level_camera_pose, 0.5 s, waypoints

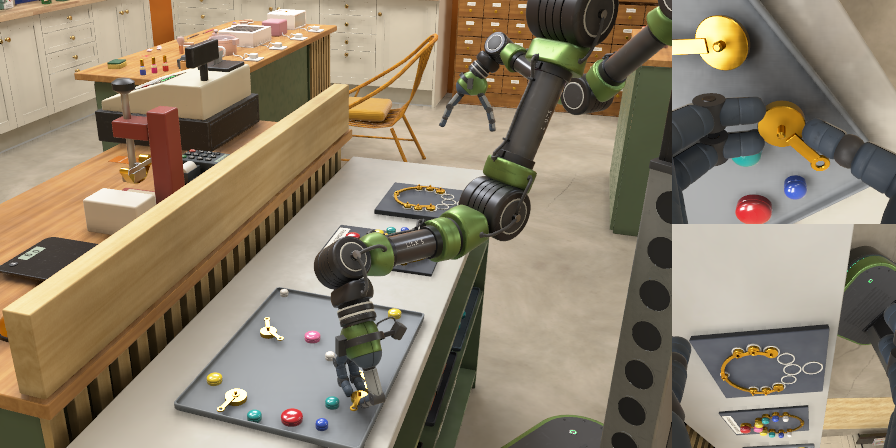R 390 615 2105, -8 97 -25, 95 0 -32, 126, tips 0 -75 146, 12 74 147, -12 74 147. L 39 766 996, 0 100 0, 41 0 -91, 22, tips 0 20 129, 12 -19 131, -12 -19 130. Base. Camera 1608, 0 41 91, 100 0 0
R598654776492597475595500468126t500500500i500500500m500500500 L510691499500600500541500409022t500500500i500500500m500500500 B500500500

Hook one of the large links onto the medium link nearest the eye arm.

R597654776492597475595500468126 L514684514500600501526501404007t500497499i500502500m500503499
